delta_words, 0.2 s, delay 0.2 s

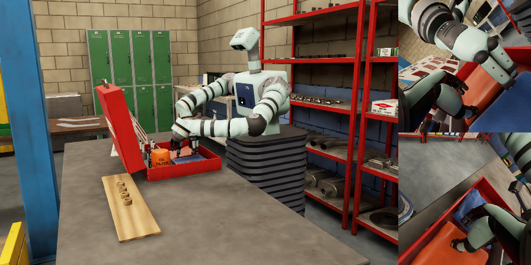R -44 402 1420, -10 96 27, 36 28 -89, 40, tips 13 13 104, 18 65 105, 3 65 105. L -118 404 1392, -11 96 27, 36 29 -89, 38, tips 13 -14 105, 18 -65 105, 3 -64 105. Base. Camera 448, -1 22 97, 100 3 0

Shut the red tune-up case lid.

R right 2 up 26 near 5 tipnear 5 tipright 2 open 1t500500500i500500500m500500500 L right 2 up 15 near 5 tipnear 3 tipright 1 open 1i500500500m500500500 B500500500
